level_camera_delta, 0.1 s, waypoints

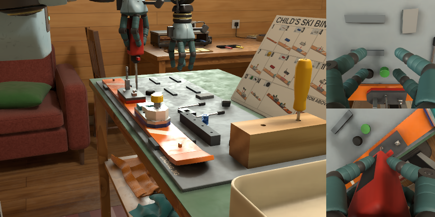R -84 128 1070, 1 100 2, -32 2 -95, 15, tips 20 -15 128, 19 16 128, -19 17 129, -19 -19 130. L 60 211 1142, 0 100 0, 34 0 -94, 39, tips 19 28 131, 19 -28 131, -19 -28 131, -19 28 131. Base. Camera 1140, 0 30 95, 100 0 0

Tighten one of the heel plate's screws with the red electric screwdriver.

R500484500500509500486t498524488i500464476m500461473r500541473 L500501500500500500501t500500500i500499500m500500500r500500500 B500500500
